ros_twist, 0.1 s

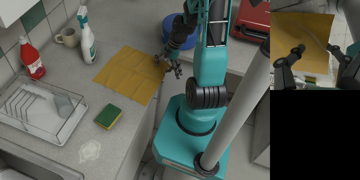R 227 -190 24, 23 21 -95, -96 19 -19, 36, tips 0 -27 122, 19 86 109, 0 24 123, -19 86 108. Camera 47 579 833, 24 -58 -78, -92 -39 0

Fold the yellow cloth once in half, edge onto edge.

twist: {linear: {x: -0.007, y: 0.006, z: -0.003}, angular: {x: -0.11, y: 0.19, z: 0.03}}
gripper: {position: 0.026}
thumb: {thumb_x: 0.000, thumb_y: 0.013, thumb_z: 0.000}
index: {index_x: 0.000, index_y: 0.000, index_z: 0.000}
middle: {middle_x: 0.000, middle_y: -0.019, middle_z: 0.000}
ring: {ring_x: 0.000, ring_y: 0.000, ring_z: 0.000}
